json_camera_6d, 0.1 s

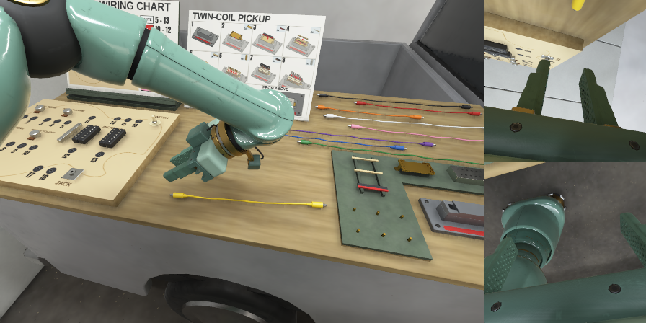R 358 68 196, 0 74 67, 98 14 -15, 110. L -132 12 464, -82 38 43, -8 67 -74, 33. Base. Head 12 42. Camera 409, 0 -74 -67
{"right": {"position": [0.358, 0.068, 0.196], "rotation": [0.207, -0.655, 0.727, 0.978, 0.138, -0.154], "gripper": 0.110}, "left": {"position": [-0.132, 0.012, 0.464], "rotation": [0.570, 0.641, 0.514, -0.083, 0.667, -0.740], "gripper": 0.033}, "base": [0.000, 0.000, 0.000], "head": [0.208, 0.734]}

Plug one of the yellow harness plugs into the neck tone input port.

{"right": {"position": [0.358, 0.068, 0.196], "rotation": [0.207, -0.655, 0.727, 0.978, 0.138, -0.154], "gripper": 0.110}, "left": {"position": [-0.133, 0.021, 0.472], "rotation": [0.570, 0.641, 0.514, -0.083, 0.667, -0.740], "gripper": 0.036}, "base": [0.000, 0.000, 0.000], "head": [0.208, 0.734]}
